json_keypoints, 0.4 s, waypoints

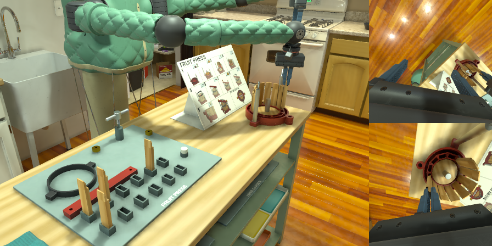R 926 167 170, 0 0 -100, -87 -49 0, 5. L 810 493 362, 0 0 -100, 51 -86 0, 110. Base. Camera 1396 -1097 615, -57 69 -45, 77 63 0
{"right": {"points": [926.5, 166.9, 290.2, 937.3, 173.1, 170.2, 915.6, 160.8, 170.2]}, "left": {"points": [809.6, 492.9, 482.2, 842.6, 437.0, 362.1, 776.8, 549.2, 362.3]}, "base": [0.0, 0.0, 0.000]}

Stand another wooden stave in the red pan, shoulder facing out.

{"right": {"points": [926.8, 165.9, 279.3, 935.7, 171.0, 159.4, 918.3, 161.1, 159.3]}, "left": {"points": [809.6, 491.8, 482.7, 842.6, 435.9, 362.7, 776.9, 548.0, 362.7]}}
